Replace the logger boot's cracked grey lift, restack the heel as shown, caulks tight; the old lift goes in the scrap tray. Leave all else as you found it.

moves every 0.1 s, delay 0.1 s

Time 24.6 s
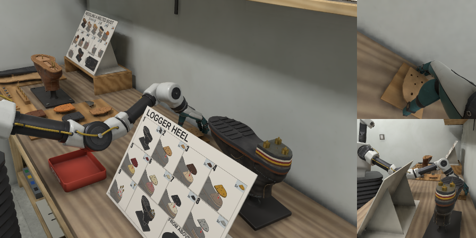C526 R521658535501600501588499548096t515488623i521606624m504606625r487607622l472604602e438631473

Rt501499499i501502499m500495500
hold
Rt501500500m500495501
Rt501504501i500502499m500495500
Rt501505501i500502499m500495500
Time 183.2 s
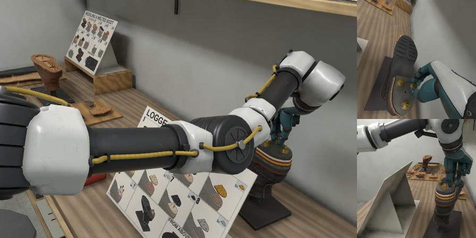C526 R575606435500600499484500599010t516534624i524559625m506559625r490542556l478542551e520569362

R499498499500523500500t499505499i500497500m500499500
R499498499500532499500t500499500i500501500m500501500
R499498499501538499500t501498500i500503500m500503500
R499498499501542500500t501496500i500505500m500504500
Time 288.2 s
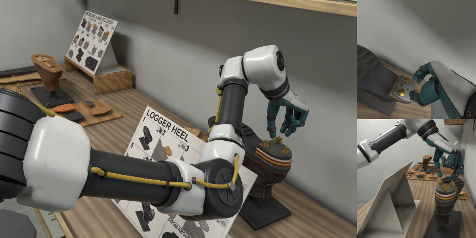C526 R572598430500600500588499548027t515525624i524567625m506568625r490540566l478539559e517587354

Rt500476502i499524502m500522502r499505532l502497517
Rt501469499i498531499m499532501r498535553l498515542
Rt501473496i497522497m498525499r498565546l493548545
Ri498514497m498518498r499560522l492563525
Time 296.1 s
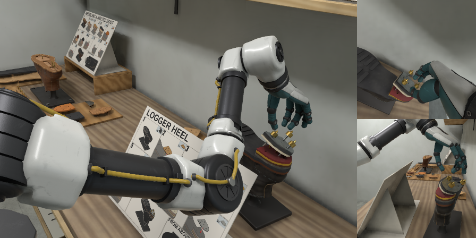C526 R571593430501600500588499548022t518535623i522571625m503573625r488607621l472603603e517586356

B499499503
R498498499 B495496516
B489490534
B484486549
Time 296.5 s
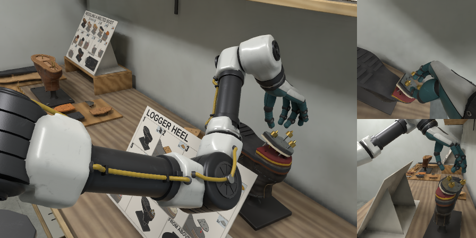C526 R568593434501600500586499551022t518535623i522571625m503573625r488607621l472603603e517586357

B482484554
B483485550
B488489536
B494495517
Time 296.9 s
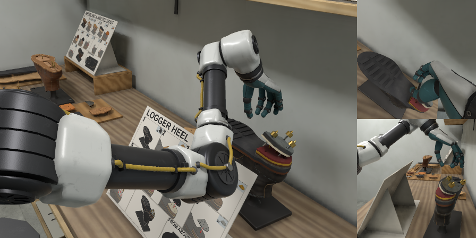C526 R557593447501600500578499562022t518535623i522571625m503573625r488607621l472603603e516586365

hold
hold
hold
hold
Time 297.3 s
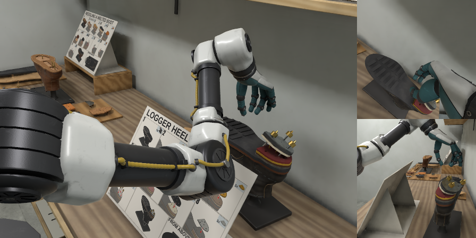C526 R554593450501600500577499564022t518535623i522571625m503573625r488607621l472603603e516586367

hold
hold
hold
hold
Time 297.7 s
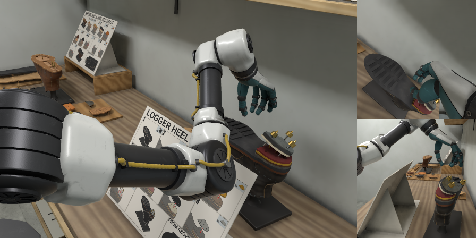C526 R555593449501600500577499564022t518535623i522571625m503573625r488607621l472603603e516586366

hold
hold
R503498496500501501500t497477502i499511500m501509500r500476500l500482506
R508499493499503503500t497465502i499523500m501521500r500488500l500492504
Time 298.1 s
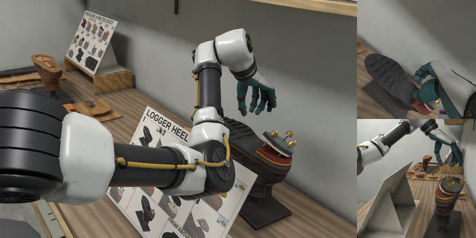C526 R555593449501600500577499564023t518534623i522572625m503574625r488606622l472603603e516586366

R516500488498506507500t498464501i499525500m501524500r500498499l499500500
R522500484497508509500l500507497
R526500482497510511500r500506500l500507497
R528501481497510511500i500502500
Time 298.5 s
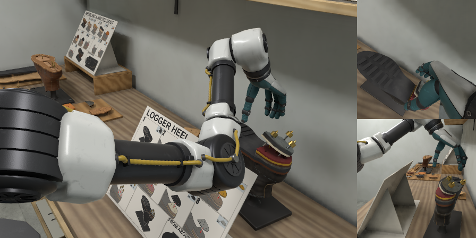C526 R562594444491600497582509557086t515496625i521598626m504598625r488598621l473595607e519582365

R529501480496511512500l499504498
R527501480496510512500
R522503482496510511500
R516507485497510510500
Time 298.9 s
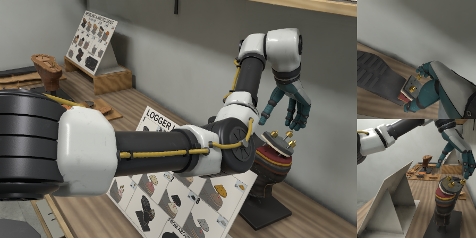C526 R573595437473596495586527543089t515495624i521599626m504599625r488600622l473597606e522574366

R510511489497510510500
R505512492497509509500
R501510496497506507500
R500506497498504504500
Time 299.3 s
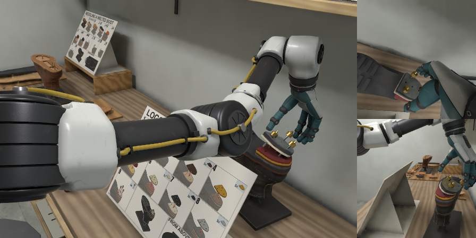C526 R577600434458591495586541530089t515495624i521599626m504599625r488600622l473596606e521567371

R499502497
R498500497
hold
hold
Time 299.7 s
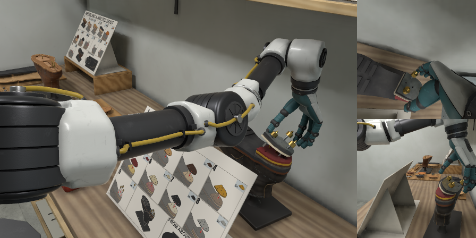C526 R578602434456590495586544527089t515495624i521599626m504599625r488600622l473596606e520563374

hold
hold
R497498497
R496498496
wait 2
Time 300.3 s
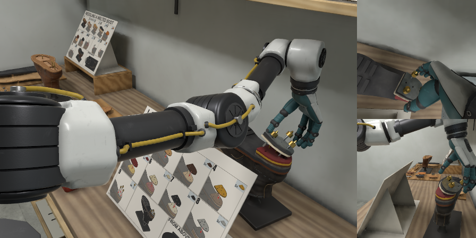C526 R577602433456590495586543527089t515495624i521599626m504599625r488600622l473596606e520564373

hold
R497499498
R496501497
R495505497
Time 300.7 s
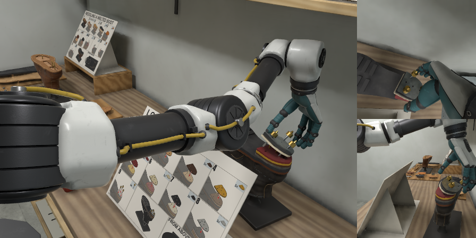C526 R577602433456590495586543528089t515495624i521599626m504599625r488600622l473596606e520565373

R494508497
R493509497
R493509497
R494508497
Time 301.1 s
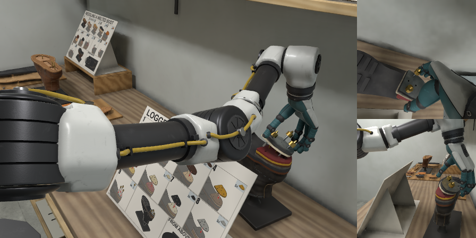C526 R575606433456590495586543527089t515495624i521599626m504599625r488600622l473596606e521569370

R494507498
R495505498
R495503498
hold
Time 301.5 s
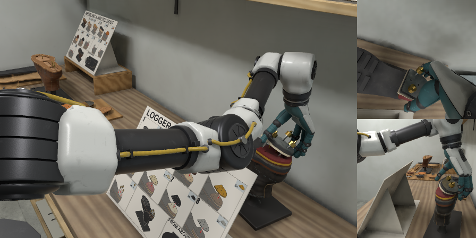C526 R574610433456590495586543527089t515495624i521599626m504599625r488600622l473596606e522573368

hold
hold
hold
hold
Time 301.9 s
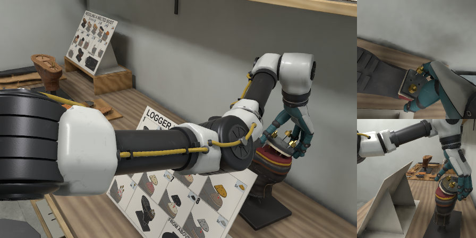C526 R574610433456590495586543527089t515495624i521599626m504599625r488600622l473596606e522573367

hold
hold
hold
hold
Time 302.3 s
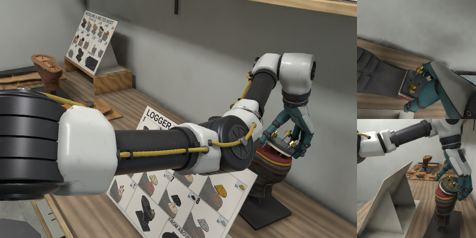C526 R574610433456590495586543527089t515495624i521599626m504599625r488600622l473596606e522573367

hold
hold
hold
hold
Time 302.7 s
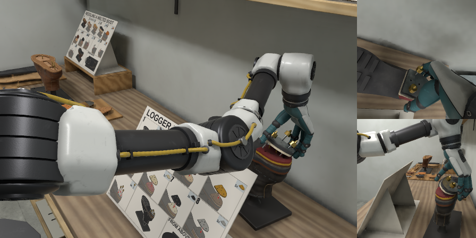C526 R574610433456590495586543527089t515495624i521599626m504599625r488600622l473596606e522573367

hold
hold
hold
hold
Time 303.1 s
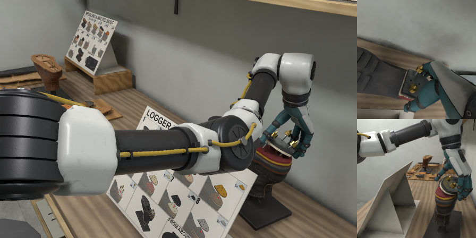C526 R574610433456590495586543527089t515495624i521599626m504599625r488600622l473596606e522573367

hold
hold
hold
hold
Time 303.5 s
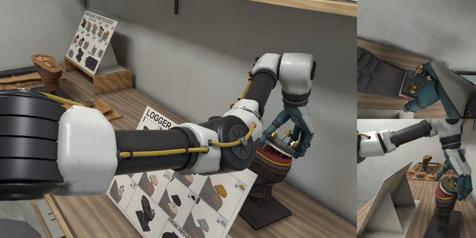C526 R574610433456590495586543527089t515495624i521599626m504599625r488600622l473596606e522573367

hold
R499499497501500499500
R499500496501500498500
R499500496501500498500
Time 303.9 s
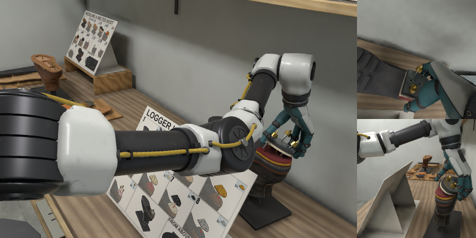C526 R574610433457590495586543528089t515495624i521599626m504599625r488600622l473596606e522574367

hold
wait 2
R498498498
hold
Rt500512500i500489500m500488500r500488500l500495502
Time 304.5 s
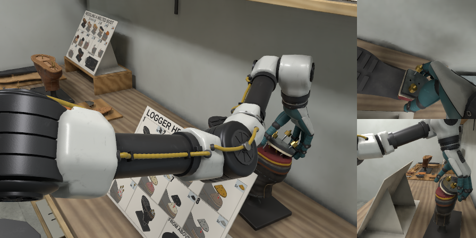C526 R574610432458591496587541528089t515495624i521599626m504599625r488600622l473596606e523575365

hold
Rt500511500i500490500m500488500r500489500l500494502
R498498498t500503500i500498500l500496501
Rt500499500i500497500r500497500l499498500
